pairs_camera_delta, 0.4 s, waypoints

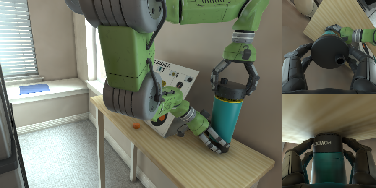R 294 177 690, 76 63 17, 8 -35 93, 69, tips 18 -45 147, 18 40 146, -18 39 147, -18 -43 147. L 307 -21 616, -4 94 35, -96 -14 25, 86, tips 18 54 147, 18 -48 147, -18 -49 147, -18 53 147. Base. Camera 420, 5 -94 -35

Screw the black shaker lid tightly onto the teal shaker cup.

R: position x=+0 y=+0 z=+0 rotation rx=+0.0 ry=+0.0 rz=-0.1 grip=-15 thumb thumb_x=+0 thumb_y=+13 thumb_z=-1 index index_x=+0 index_y=-23 index_z=-4 middle middle_x=+0 middle_y=-22 middle_z=-5 ring ring_x=+0 ring_y=+27 ring_z=-5 | L: position x=-2 y=+17 z=+4 rotation rx=-0.1 ry=+2.3 rz=+1.0 grip=-15 thumb thumb_x=+0 thumb_y=-6 thumb_z=+0 index index_x=+1 index_y=+13 index_z=-1 middle middle_x=+1 middle_y=+14 middle_z=+0 ring ring_x=+1 ring_y=-18 ring_z=+0 | base forward=+0 left=+0 turn_left=+0.0
